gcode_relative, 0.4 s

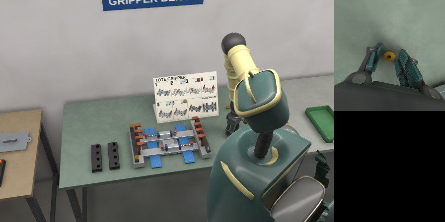R 501 -574 22, 0 -1 -100, -6 100 -1, 44. Base. Camera -256 759 1568, 52 -51 -68, -69 -72 2

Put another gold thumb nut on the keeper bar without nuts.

G91 G1 X0.1 Y-0.1 Z-0.2 A0.0 B0.0 C0.0 S15.1
